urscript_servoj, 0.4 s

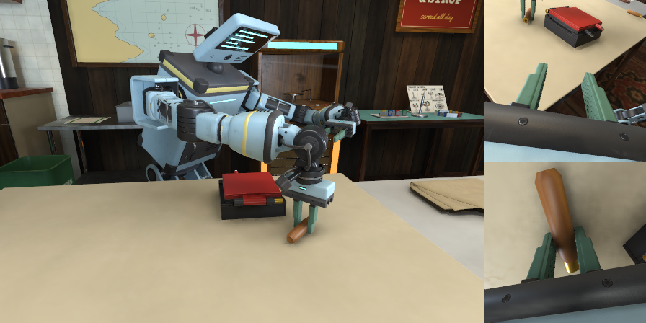R joints 116 27 -90 42 89 -86 107, 686 -324 15, 1 0 -100, -100 4 -1, 24. L joints 91 39 -55 76 -44 72 -75, 579 124 131, -10 -96 -25, -99 11 0, 45. Torso joints 370. Base. Camera 901 -883 373, -55 77 -32, 81 59 0
servoj([2.0283, 0.4650, -1.5728, 0.7254, 1.5570, -1.5053, 1.8715]) # right
rq_move(198) # right
servoj([1.5902, 0.6849, -0.9544, 1.3295, -0.7711, 1.2530, -1.3063]) # left
rq_move(152) # left
set_torso([0.370])
set_base([0.000, 0.000, 0.0000])

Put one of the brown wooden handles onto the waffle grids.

servoj([2.0363, 0.4625, -1.5692, 0.7204, 1.5563, -1.5149, 1.8645]) # right
rq_move(255) # right
servoj([1.5890, 0.6883, -0.9537, 1.3359, -0.7718, 1.2469, -1.3025]) # left
set_base([0.000, 0.000, -0.0003])
